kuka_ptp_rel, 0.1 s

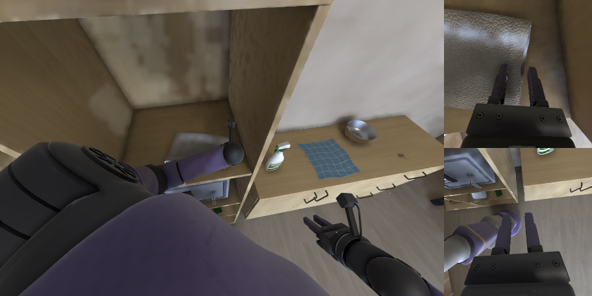R joints 49 69 -96 128 23 -34 -139, 272 -125 1300, 43 44 -79, 71 -71 0, 20. L joints 11 28 -34 101 -6 -83 -118, 358 212 1255, 46 38 -80, 47 -87 -14, 29. Torso joints 836. Head 35 55. Camera 74 40 1748, 47 33 -82, 57 -82 0

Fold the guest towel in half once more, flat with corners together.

L: PTP_REL {A1 0.00, A2 -0.09, A3 -0.10, A4 -0.40, A5 -0.11, A6 0.34, A7 0.13}
